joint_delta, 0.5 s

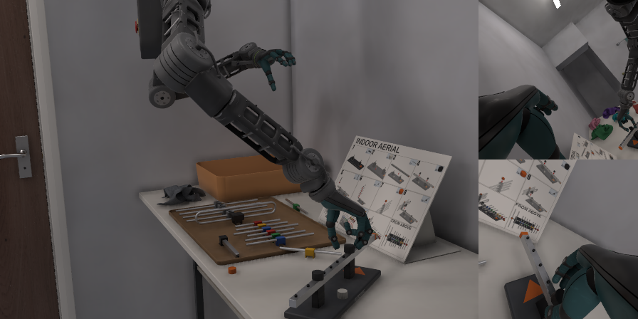R joints -23 63 -18 86 31 -14 37, 367 -527 99, 0 -1 -100, 100 -8 0, 36, tips 15 21 124, 24 72 125, 7 72 126, -10 40 66. L joints -19 26 7 135 96 -63 -58, 359 121 459, 25 -66 -71, -24 67 -70, 96, tips 15 12 123, 21 -106 124, 4 -106 125, -13 -107 122. Torso joints 617. Base. Camera -70 -1809 579, 14 97 -20, 99 -15 -4

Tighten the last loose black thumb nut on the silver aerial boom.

R784625085452657662421499t500500500i500500500m500501500r500500500 L499500501500500500500500 B500500500
